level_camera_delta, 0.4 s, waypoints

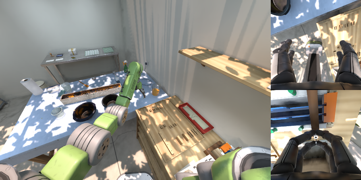R 661 680 -69, 0 100 0, 35 1 -94, 0, tips 19 -7 146, 18 7 146, -18 7 146, -18 -6 146. L 1 549 520, 0 100 0, 100 0 6, 126, tips 18 74 147, 18 -74 147, -18 -74 147, -18 74 147. Base. Camera 847, 0 68 73, 100 0 0

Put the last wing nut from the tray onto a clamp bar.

R502501500500500499500t500509496i501487494m501488495r501513494 L499500500500500500500 B500500500
